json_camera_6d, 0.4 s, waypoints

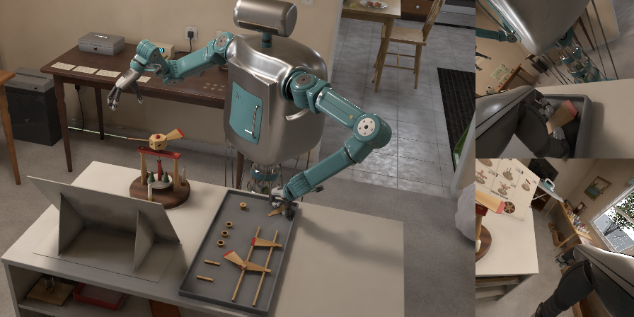R -432 -213 2061, -6 85 53, -83 25 -50, 96, tips 15 -12 123, 21 106 124, 4 106 125. L 150 193 1901, -7 84 53, 59 47 -66, 17, tips 17 -24 106, 17 -69 107, 6 -44 74. Base. Camera 1157, 6 -85 -53
{"right": {"position": [-0.432, -0.213, 2.061], "rotation": [0.556, 0.463, -0.690, -0.829, 0.255, -0.498], "gripper": 0.096, "thumb": [0.015, -0.012, 0.123], "index": [0.021, 0.106, 0.124], "middle": [0.004, 0.106, 0.125]}, "left": {"position": [0.150, 0.193, 1.901], "rotation": [0.804, -0.272, 0.529, 0.591, 0.466, -0.659], "gripper": 0.017, "thumb": [0.017, -0.024, 0.106], "index": [0.017, -0.069, 0.107], "middle": [0.006, -0.044, 0.074]}, "base": [0.000, 0.000, 0.000]}

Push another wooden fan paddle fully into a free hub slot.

{"right": {"position": [-0.432, -0.213, 2.060], "rotation": [0.556, 0.464, -0.689, -0.829, 0.255, -0.498], "gripper": 0.096, "thumb": [0.015, -0.012, 0.123], "index": [0.021, 0.106, 0.124], "middle": [0.004, 0.106, 0.125]}, "left": {"position": [0.150, 0.191, 1.901], "rotation": [0.804, -0.273, 0.528, 0.590, 0.468, -0.657], "gripper": 0.014, "thumb": [0.017, -0.026, 0.105], "index": [0.018, -0.065, 0.106], "middle": [0.006, -0.044, 0.071]}, "base": [0.000, 0.000, 0.000]}
